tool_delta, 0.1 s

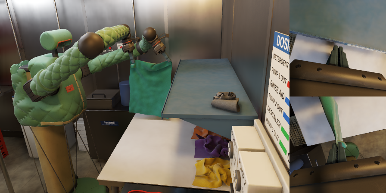R -101 319 1582, 22 97 -5, -22 0 -98, 3. L 135 318 1533, 56 82 -12, -21 0 -98, 3. Base. Camera 1646, -3 34 94, 100 8 0

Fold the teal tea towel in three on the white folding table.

R499502499500500500502 L500502500500500500503 B500500500
